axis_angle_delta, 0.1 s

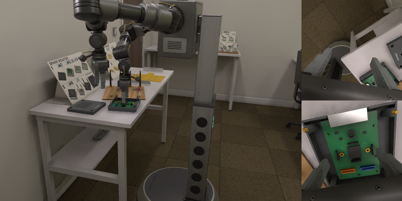R 367 26 55, 0 0 -100, -20 98 0, 96. L 370 350 238, 1 0 -100, 70 -71 0, 80. Base. Camera -197 1456 596, 25 -91 -34, -96 -28 2

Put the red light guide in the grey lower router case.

right position: 0.0 -4.6 1.4; rotation: 0.00 0.00 1.00 16.0; gripper: 5.6
left position: 0.0 -0.1 0.0
base: 0.0 0.0 0.0
